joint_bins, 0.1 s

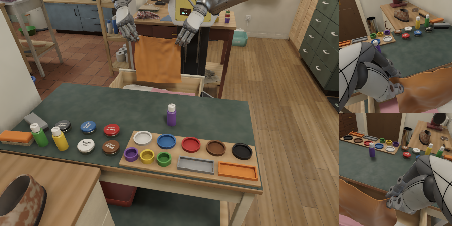R joints 40 91 -31 125 -98 51 -118, 509 -248 1002, 1 44 -90, 100 -3 0, 0, tips 17 42 135, 25 54 136, 6 52 136, -11 52 131. L joints 100 52 -100 140 37 -60 138, 514 -39 998, -1 -46 -89, -100 3 0, 0, tips 18 -45 134, 25 -59 136, 7 -57 135, -11 -52 131. Torso joints 650. Base. Camera 1506 62 1376, -77 -11 -63, -15 99 0

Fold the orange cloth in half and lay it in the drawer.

125 129 128 130 126 126 129 0 128 128 128 128 128 128 128 128 128 128 128 128 125 126 127 128 125 126 129 0 128 128 128 128 128 128 128 128 128 128 128 128 128 128 128 128
